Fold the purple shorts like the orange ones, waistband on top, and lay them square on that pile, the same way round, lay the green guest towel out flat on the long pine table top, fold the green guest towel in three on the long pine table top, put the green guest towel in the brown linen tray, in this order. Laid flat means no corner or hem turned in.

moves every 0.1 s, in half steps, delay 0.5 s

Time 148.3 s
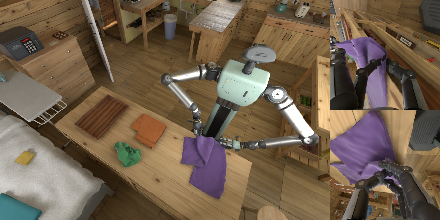C553 R580802409519592466551521584000t500500642i523494642m500514651r477492641e509699469 L642830394421557523555582484000t500508646i523409638m500491648r477407637e743727364

Li500504502r500501500
Li500503501r500503502
Lr500505502
hold
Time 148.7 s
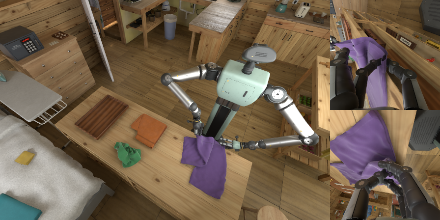C553 R580802409519592466551521584000t500500642i523494642m500514651r477492641e509699469 L642830394421557523555582484000t500508646i523415642m500491648r477412641e743727364

Lr500502501
Lr500503501
hold
hold
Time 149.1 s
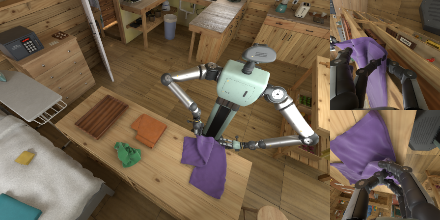C553 R580802409519592466551521584000t500500642i523494642m500514651r477492641e509699469 L642830394421557523555582484000t500508646i523421644m500491648r477416642e743727364

hold
hold
hold
hold
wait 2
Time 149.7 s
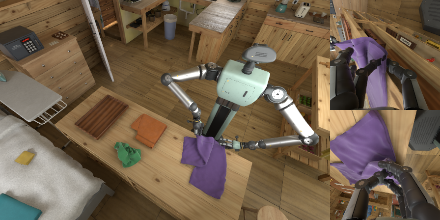C553 R580802409519592466551521584000t500500642i523494642m500514651r477492641e509699469 L642830394421557523555582484000t500508646i523422645m500491648r477423645e743727364

R497492506 L502482499501496497500
R495482512 L503462498501494497500
R492472518 L504440495502492495500
R488464520 L502426495504490491500
R486460519 L500420488504488491500
R486462517 L498422485505488493500
R487460514499498498500 L497422483510486492500e527452512
R488458511497498499500 L497424481512482493500
